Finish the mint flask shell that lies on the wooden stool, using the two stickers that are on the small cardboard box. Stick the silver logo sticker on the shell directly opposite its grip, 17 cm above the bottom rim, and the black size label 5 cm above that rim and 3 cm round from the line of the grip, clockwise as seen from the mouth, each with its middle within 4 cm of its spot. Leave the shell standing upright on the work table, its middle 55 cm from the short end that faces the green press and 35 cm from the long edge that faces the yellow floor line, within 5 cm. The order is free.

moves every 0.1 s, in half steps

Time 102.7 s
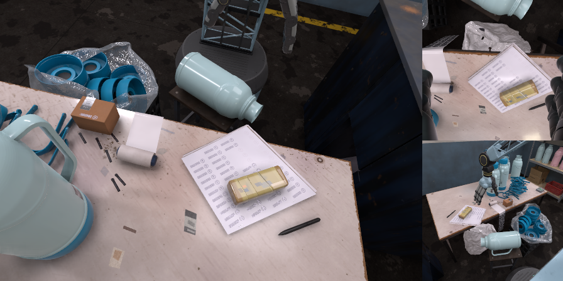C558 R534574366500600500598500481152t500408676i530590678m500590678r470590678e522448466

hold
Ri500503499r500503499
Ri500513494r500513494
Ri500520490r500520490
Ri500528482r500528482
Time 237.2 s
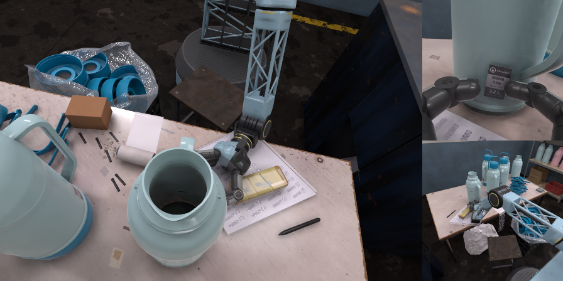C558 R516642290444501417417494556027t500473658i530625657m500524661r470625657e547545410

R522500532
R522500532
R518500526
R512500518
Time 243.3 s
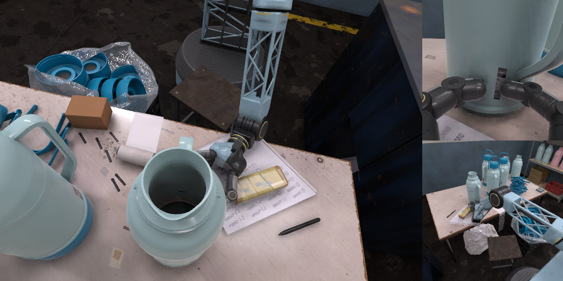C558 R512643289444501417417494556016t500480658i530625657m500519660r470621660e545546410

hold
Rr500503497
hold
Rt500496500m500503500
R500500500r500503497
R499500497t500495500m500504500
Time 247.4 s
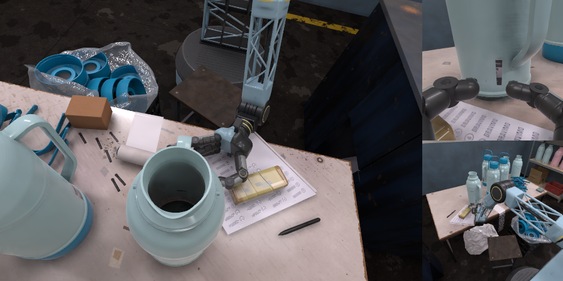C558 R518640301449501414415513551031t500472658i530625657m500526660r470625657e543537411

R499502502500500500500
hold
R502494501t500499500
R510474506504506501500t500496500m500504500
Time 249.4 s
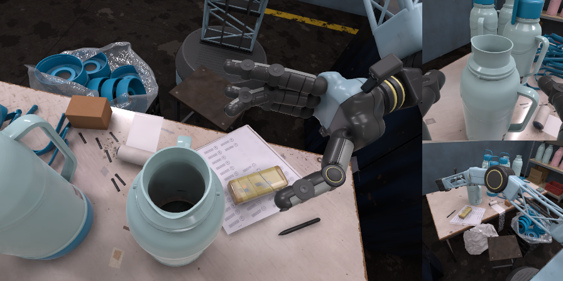C558 R527566284410523462461500592124t500424676i530625657m500572678r470625657e558512416

R450488469500510500500
R455502478499506502500
R465506486
R478506491497500501500
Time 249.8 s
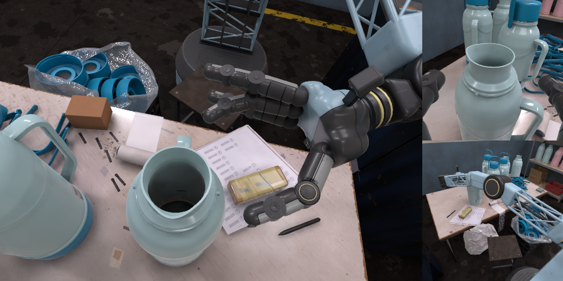C558 R519566280409523466465500594125t500424676i530625657m500573678r470625657e557523413

hold
R498500499500500500500
hold
hold
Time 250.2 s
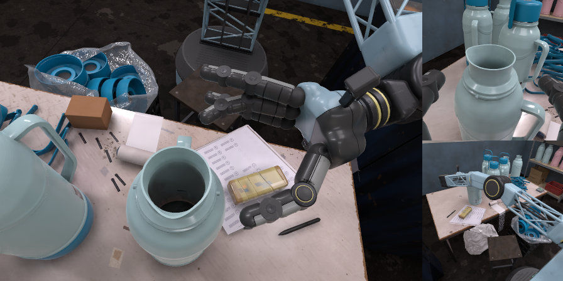C558 R518566279409523466466500594125t500424676i530625657m500573678r470625657e557524413

R487504495t500501500
R472508489t500505500m500496500
R457514485
R451514483m500495500
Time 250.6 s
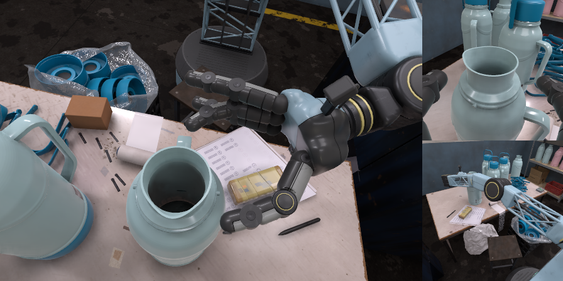C558 R511568277409523467466500594118t500428676i530625657m500570678r470625657e555528412

R454514482t500503500m500495500
R459514484
R468510487t500502500m500497500
R477504493t500503500
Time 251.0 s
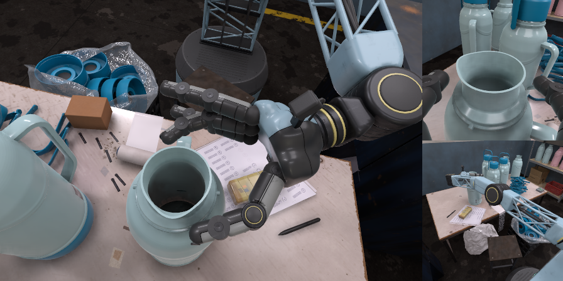C558 R503571274409523467466500594112t500430676i530625657m500565678r470625657e553537411

R489502496t500503500
Rt500501500i500499501m500496500
R500500500t500504500i500495504m500490500r500497502
R500500500t500502500i500500501m500499500r500499500
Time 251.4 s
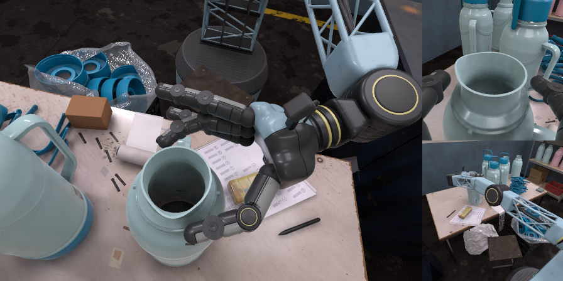C558 R503571273409523466466500594104t500433676i530623659m500560678r470623659e553539410

Rt500501500i500501499m500499500r500501499
Rt500503500m500499500
Rt500504500m500495500
Rt500505500
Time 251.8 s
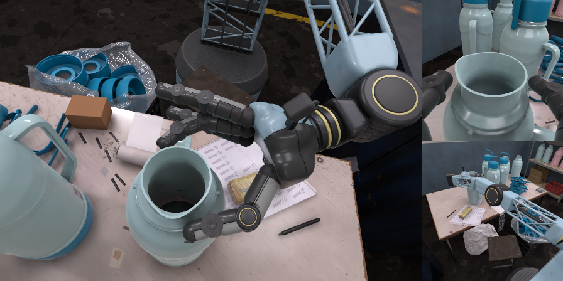C558 R503571273409523466466500594099t500435676i530624657m500558678r470625656e553539410

Rt500505500m500495500
Rt500504500m500495500
Rt500503500m500495500
Rt500503500m500495500
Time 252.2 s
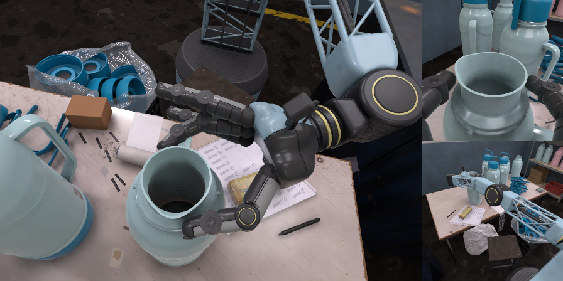C558 R503571273409523466466500594090t500439676i530624657m500553678r470625656e553539410

Rt500504500m500495500
Rt500504500m500495500
Rt500504500m500495499
Rt500504500m500495497
Rt500504500m500501500
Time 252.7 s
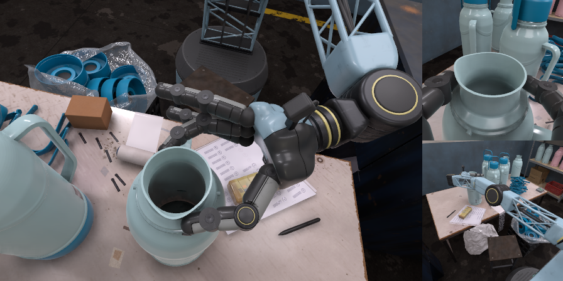C558 R503571273409523466466500594081t500443676i530624657m500548678r470625656e553539410

Rt500504500m500502501
Rt500501500m500496500r500499501
Rt500504500i500497503m500489498r500496503
Rt500507500i500493506m500484497r500493506
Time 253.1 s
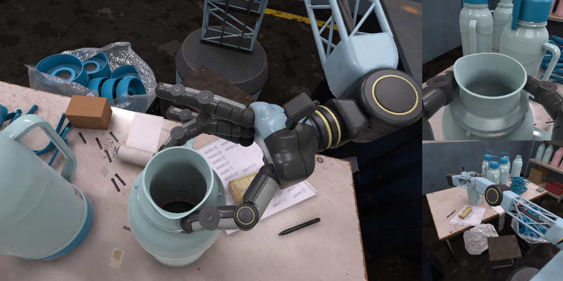C558 R503571273409523466466500594077t500445676i530624657m500546677r470624657e553539410

Rt500509499m500485497r500493506
Rt500510499i500492506m500487496r500492506
Ri500492506r500492506
Ri500492506r500492506
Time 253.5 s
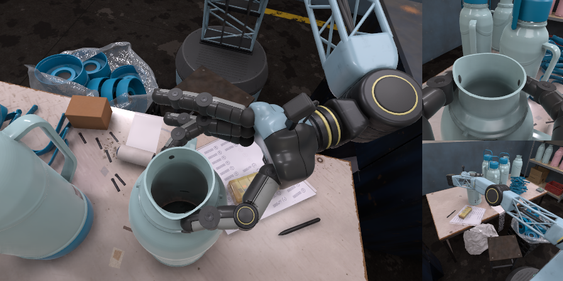C558 R503571273409523466466500594075t500446676i530615664m500544675r470615665e553539410

Ri500492505m500487498r500492505
Ri500492505r500492505
Ri500492505r500492505
Ri500492505r500492505
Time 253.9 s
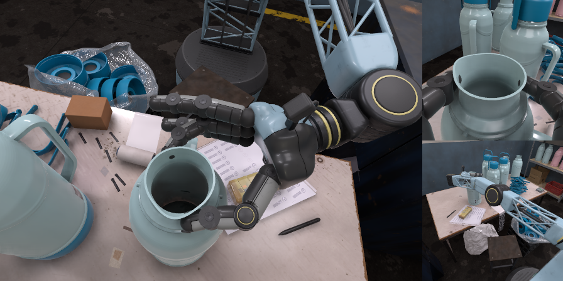C558 R503571273409523466466500594075t500446676i530607670m500544675r470607670e553539410

Ri500492505r500492504
R500496500
R500490500
R500486500i500499500r500497501
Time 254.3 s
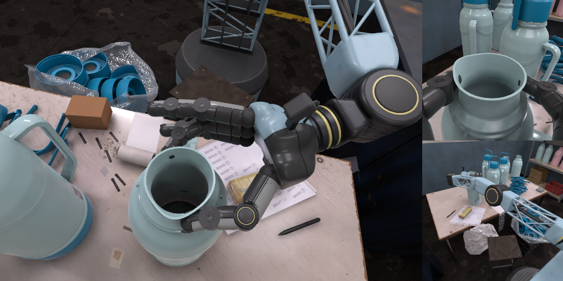C558 R503571273409523466466500594075t500446676i530598675m500544675r470598675e553539410

R499484502
R499484502
R499484502i500498500r500498501
R500488500
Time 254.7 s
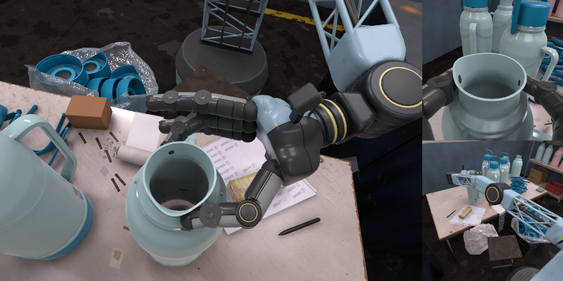C558 R503568273409523466466500594075t500446676i530597675m500544675r470595676e553536411

Ri500497501
hold
hold
hold
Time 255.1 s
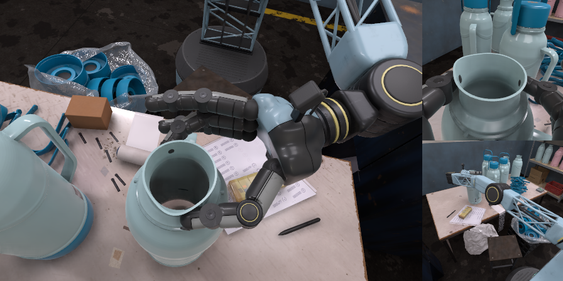C558 R503567273409523466466500594075t500447676i530595676m500545675r470594677e553537411

Re509500499
hold
Re513496501
hold
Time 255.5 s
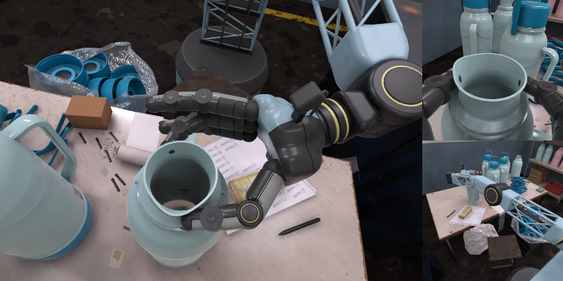C558 R503567273409523466466500594075t500446676i530595676m500545675r470594677e554536411

Re515498500
hold
Re514496501
R499498504
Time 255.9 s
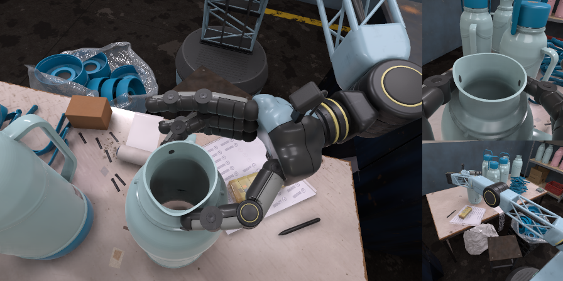C558 R503567273409523466465500594075t500446676i530595676m500545675r470594677e557536411

Re511498500
R499498502e513506499
Re513502499
R500492500500496500500
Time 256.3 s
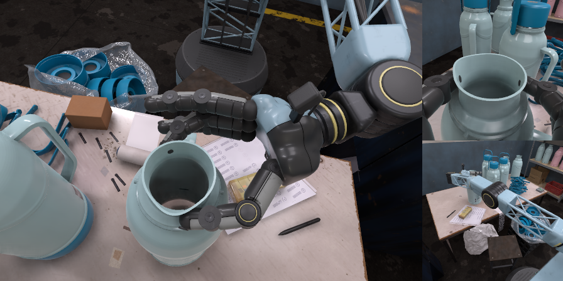C558 R503567273409523466465500594075t500446676i530595676m500545675r470594677e560536411

R499494502500492500500
R497496503500486500500
R497496503500480500500
R496494505500474500500
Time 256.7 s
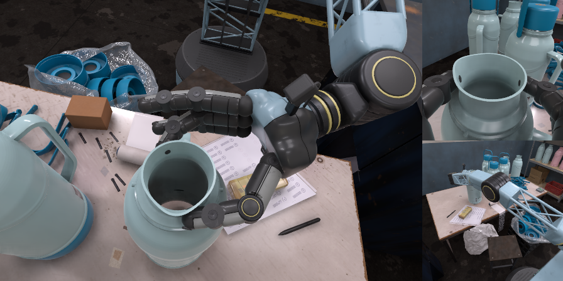C558 R502567273412522457457500590075t500446676i530594676m500545675r470594677e561520414

R498496506501468498500
R497498507501466498500
R495498507501466498500
R494500504503466499500
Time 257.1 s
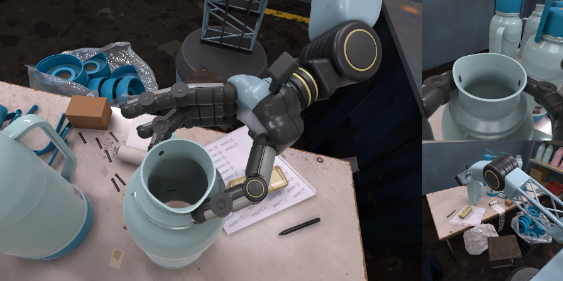C558 R502566274425521438437501577075t500446676i530594676m500545675r470594677e563501420

R494500504503464499500
R493498506501466498500
R491498505501470498500
R490498504500474500500
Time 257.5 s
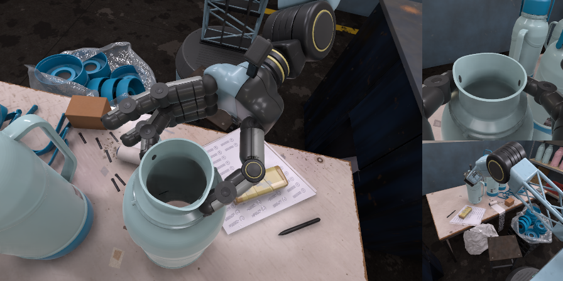C558 R501567274442522422420500560075t500446676i530594676m500545675r470594677e562491425

R490500504500474500500
R490498504501474498500
R488498504501474498500
R488498502500472500500
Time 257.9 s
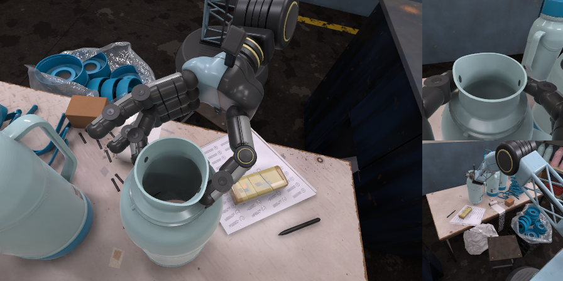C558 R499567275454523414412500547075t500446676i530594676m500545675r470594677e552485427

R491498501500470500500
R488496502498468499500
R488494502498468499500
R488496502499466497500
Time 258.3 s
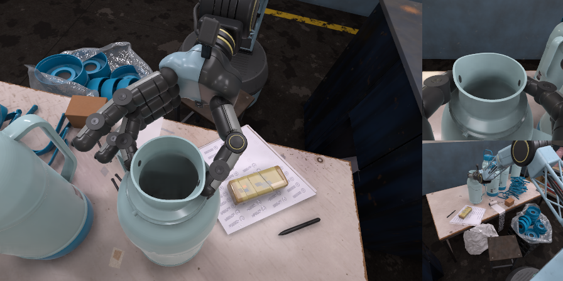C558 R498567275473523407404500528075t500446676i530594676m500545675r470594677e533481431

R489496500499466497500
R487494501498466499500
R489494500498468499500
R489494500498468499500
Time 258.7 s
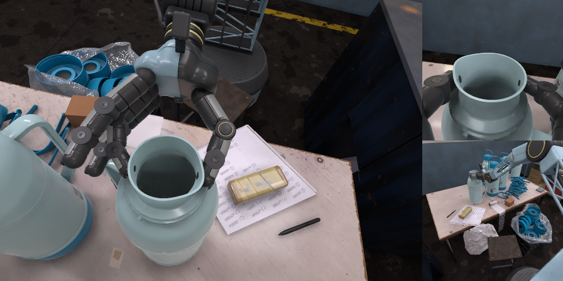C558 R496567276496523403400500504075t500446676i530594676m500545675r470594677e511483435

R488494502498470499500
R485492500498472499500e414534522
R487494499498472499500e432536514
R490494498498472499500e448534507
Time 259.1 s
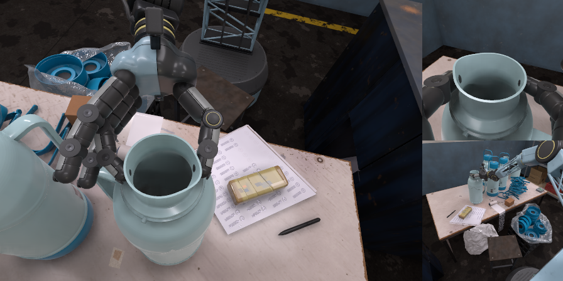C558 R494567276515523404401500485075t500446676i530594676m500544675r470594677e495489439

R487494499498472499500e465532501
R487494499498472499500e482532491
R487496499499468497500e494538483
R487496499499466497500e496546477
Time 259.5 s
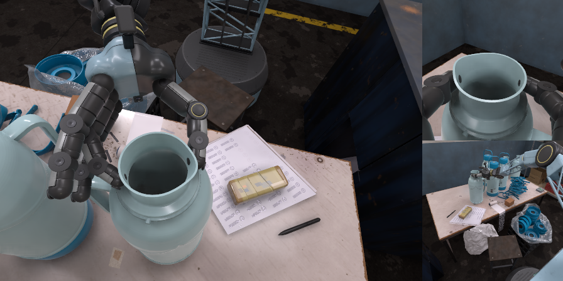C558 R492567276531523408405500468075t500446676i530594676m500544675r470594677e490495438

R487498501498464499500
R487498499498464499500
R487502499500464500500
R490504498500466500500
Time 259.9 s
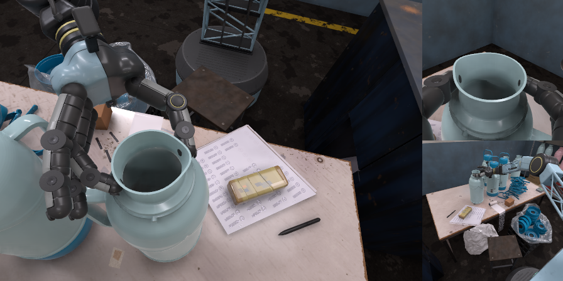C558 R490567276554523419416500445075t500446676i530594676m500544675r470594677e489509432

R492506499498472499500
R492508499499478497500
R494506500499482497500
R496508499498488499500
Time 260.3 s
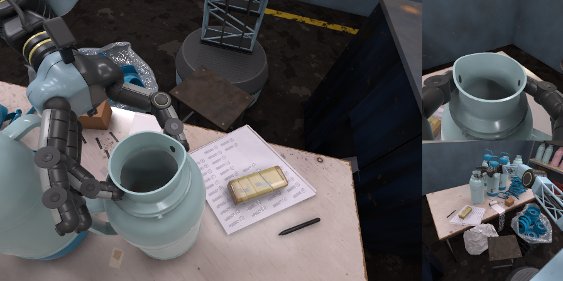C558 R488569277569523432430501429075t500446676i530594676m500544675r470594677e489532426

R500508500498494499500
R502504501
R500502500
R498502499498500499500
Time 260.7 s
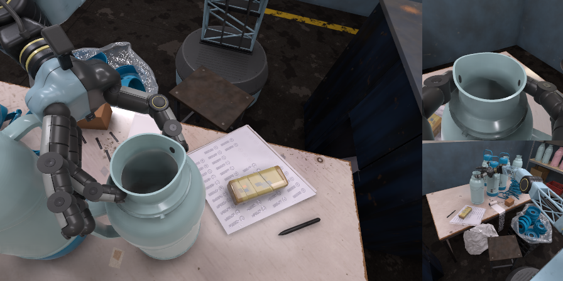C558 R489570277571523434432500427075t500446676i530594676m500544675r470594677e490539425

hold
hold
R503504499
R505506498
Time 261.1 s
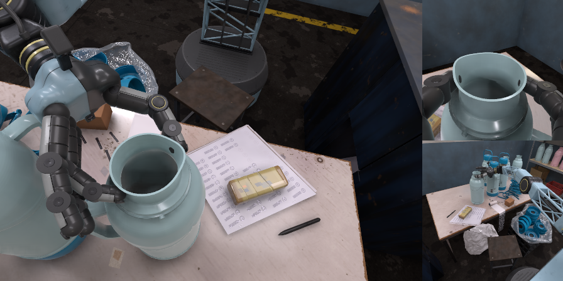C558 R489570276571522434432500427075t500446676i530594676m500544675r470594677e490540425

R509506495
R510508491
R513510490
R512510492
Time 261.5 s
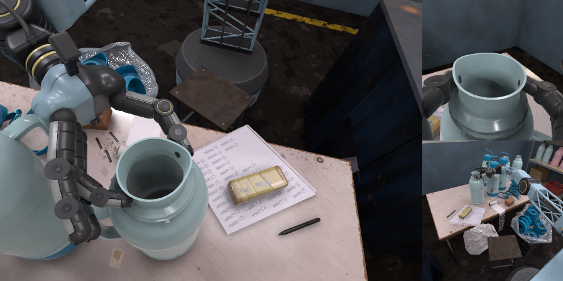C558 R490570275572522434432500427075t500446676i530594676m500544675r470594677e491542424

R509508495
hold
R503510499
R501510498
